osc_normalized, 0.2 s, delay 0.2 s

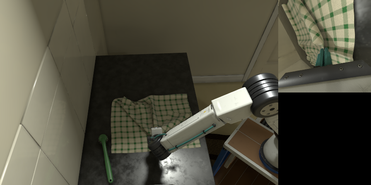R 578 -527 43, -44 -51 -74, 49 56 -67, 2. Camera 1033 -153 1096, -44 -46 -77, -69 72 -3

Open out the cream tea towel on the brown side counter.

[0.015, 0.015, -0.005, 0.000, 0.000, 0.000, 1.00]
